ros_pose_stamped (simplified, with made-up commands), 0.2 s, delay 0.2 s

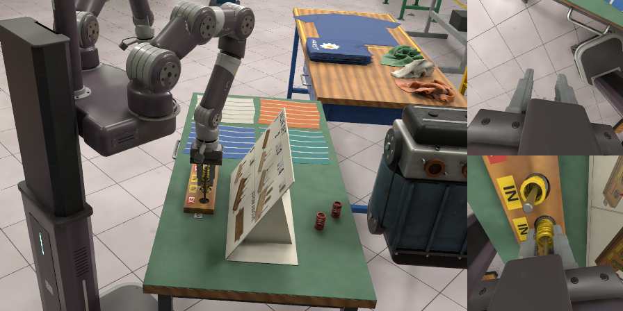R 260 -167 876, 0 0 -100, 70 -71 0, 26. L 446 385 998, 7 -6 -100, -58 -82 1, 36. Base. Camera -600 -1136 1732, 61 61 -51, 73 -68 6
right_pose: {position: {x: 0.2604, y: -0.1672, z: 0.8759}, orientation: {x: 0.925, y: 0.380, z: 0.001, w: 0.000}}
right_gripper: {position: 0.0257}
left_pose: {position: {x: 0.4463, y: 0.3850, z: 0.9983}, orientation: {x: 0.952, y: -0.302, z: 0.043, w: 0.016}}
left_gripper: {position: 0.0357}
base: {forward: 0.0000, left: 0.0000, turn_left: 0.000}

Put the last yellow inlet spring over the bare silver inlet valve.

right_pose: {position: {x: 0.2603, y: -0.1669, z: 0.8729}, orientation: {x: 0.925, y: 0.380, z: 0.001, w: 0.001}}
right_gripper: {position: 0.0210}
left_pose: {position: {x: 0.4461, y: 0.3850, z: 0.9984}, orientation: {x: 0.952, y: -0.302, z: 0.043, w: 0.016}}
